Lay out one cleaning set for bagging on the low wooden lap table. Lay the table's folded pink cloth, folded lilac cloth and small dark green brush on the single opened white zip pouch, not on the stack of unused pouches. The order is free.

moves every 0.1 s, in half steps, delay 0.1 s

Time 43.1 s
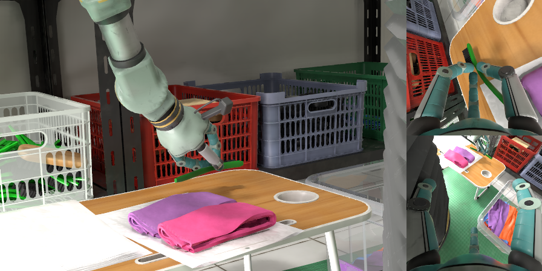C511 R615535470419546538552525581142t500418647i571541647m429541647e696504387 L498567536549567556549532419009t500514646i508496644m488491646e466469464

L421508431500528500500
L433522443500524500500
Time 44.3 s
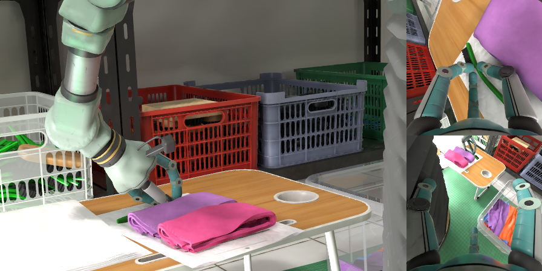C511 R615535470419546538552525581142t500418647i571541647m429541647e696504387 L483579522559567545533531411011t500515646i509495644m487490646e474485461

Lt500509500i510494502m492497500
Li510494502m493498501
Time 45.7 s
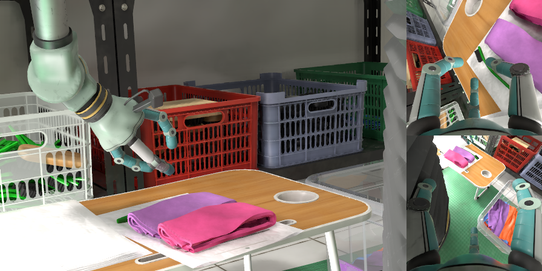C511 R615535470419546538552525581142t500418647i571541647m429541647e696504387 L478556515558567546534531411054t500536646i530483646m470483647e453457453

L473412430t500506500i506497500m495497500
L476426440t500513500i511493500m488493500
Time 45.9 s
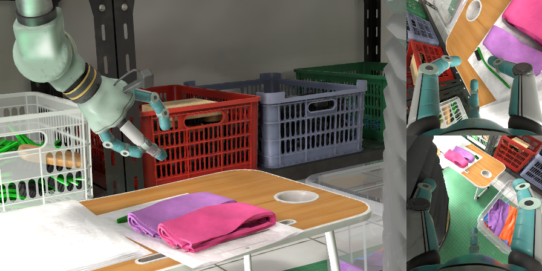C511 R615535470419546538552525581142t500418647i571541647m429541647e696504387 L476549510558567546534531411061t500539646i533481646m467481647e450452449

L484450456t500512500i511493500m488493500
Lm490494500
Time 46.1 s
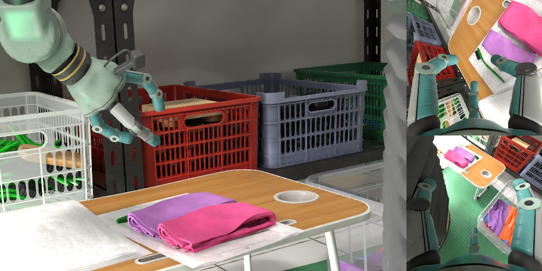C511 R615535470419546538552525581142t500418647i571541647m429541647e696504387 L474543505558567546534531411073t500545646i538478646m462478647e445446442

L498496490
hold
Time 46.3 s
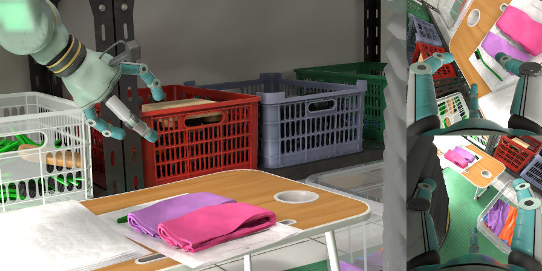C511 R615535470419546538552525581142t500418647i571541647m429541647e696504387 L474540503558567546533531411088t500552646i545474646m455474647e444443438

hold
hold
hold
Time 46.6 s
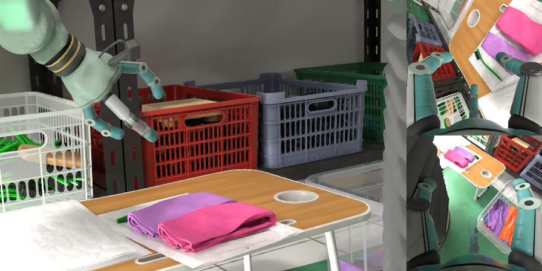C511 R615535470419546538552525581142t500418647i571541647m429541647e696504387 L474540503559567545533531411089t500552646i546473646m454473647e444443438

L500508500
L498510499
L498510499
hold
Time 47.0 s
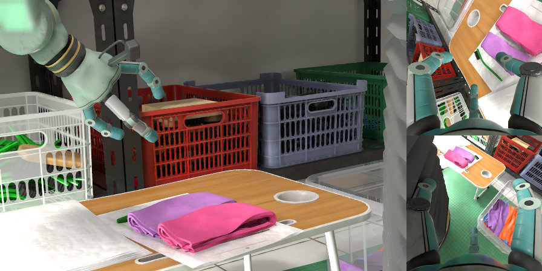C511 R615535470419546538552525581142t500418647i571541647m429541647e696504387 L474541503559567545533531411089t500552646i546473646m454473647e444443438

hold
hold
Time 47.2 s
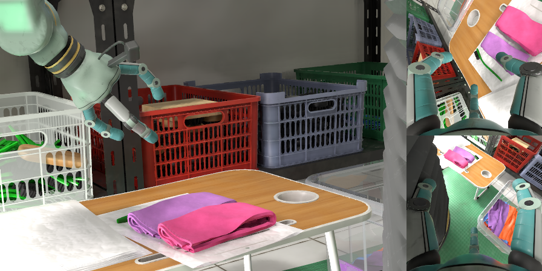C511 R615535470419546538552525581142t500418647i571541647m429541647e696504387 L473541503559567545533531411089t500552646i546473646m454473647e444443438

hold
hold
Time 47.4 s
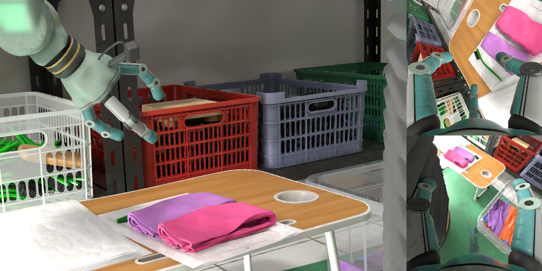C511 R615535470419546538552525581142t500418647i571541647m429541647e696504387 L473541503559567545533531411089t500552646i546473646m454473647e444443438

hold
L500506500
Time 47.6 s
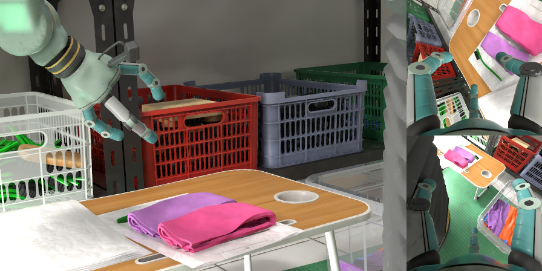C511 R615535470419546538552525581142t500418647i571541647m429541647e696504387 L473541503559567545533531411089t500552646i546473646m454473647e444443438

hold
hold
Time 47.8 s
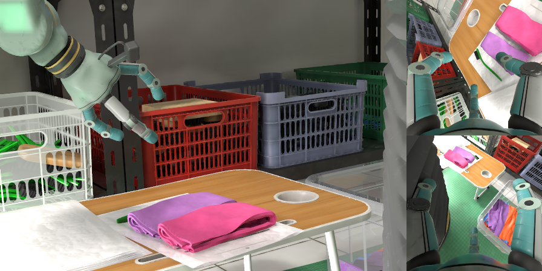C511 R615535470419546538552525581142t500418647i571541647m429541647e696504387 L473541503559567545533531411089t500552646i546473646m454473647e444443438

done
